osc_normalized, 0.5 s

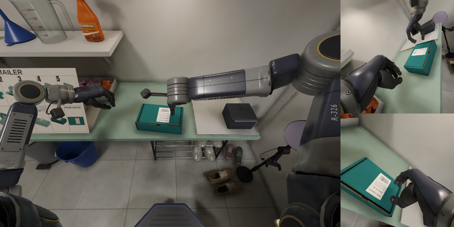R 524 -9 121, 5 0 -100, 100 -3 5, 36, tips 15 21 124, 24 72 125, 6 73 125, -10 40 66, -21 39 59. L 512 257 154, 23 -29 -93, -57 73 -37, 3, tips 15 -38 124, 21 -56 126, 4 -56 125, -12 -57 122, -28 -58 109. Base. Head 0 49. Camera 112 2 560, 66 0 -75, 0 -100 0

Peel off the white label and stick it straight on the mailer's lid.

[-0.356, -0.538, 0.239, 0.011, -0.173, 0.345, 0.26, 0.000, 0.000, 0.000, 0.000, 0.000, 0.000, 0.000, 0.000, 0.000, 0.000, 0.000, 0.000, 0.000, 0.000, 0.000, -0.002, -0.002, 0.000, 0.000, 0.000, 0.000, 0.92, 0.000, 0.000, 0.000, 0.000, 0.000, 0.000, 0.000, 0.000, 0.000, 0.000, 0.000, 0.000, 0.000, 0.000, 0.000, 0.000, 0.000, 0.000, 0.000, 0.000]
